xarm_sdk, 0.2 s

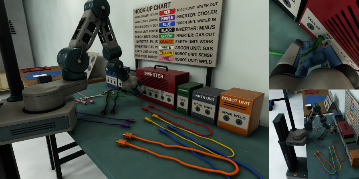R 574 214 55, 64 18 -75, 28 -96 0, 2, tips 0 -12 158, -14 0 124, 0 9 155, 24 0 96. Base. Camera 138 -742 391, 37 88 -28, 92 -39 -2
arm.set_servo_cartesian([573.9, 213.9, 55.1, 179.8, -41.4, 16.3])
arm.set_gripper_position(12)
arm.move_thumb(0.0, -12.3, 158.0)
arm.move_index(-13.9, 0.0, 124.5)
arm.move_middle(0.0, 9.0, 154.5)
arm.move_ring(23.6, 0.0, 95.6)
base.move(0.0, 0.0, 0.0)

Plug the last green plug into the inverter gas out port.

arm.set_servo_cartesian([586.8, 216.3, 58.2, 179.8, -42.4, 16.3])
arm.set_gripper_position(0)
arm.move_thumb(0.0, -1.3, 154.1)
arm.move_index(-15.2, 0.0, 122.1)
arm.move_middle(0.0, 0.6, 149.9)
arm.move_ring(23.4, 0.0, 98.3)
base.move(0.1, 0.0, 0.0)
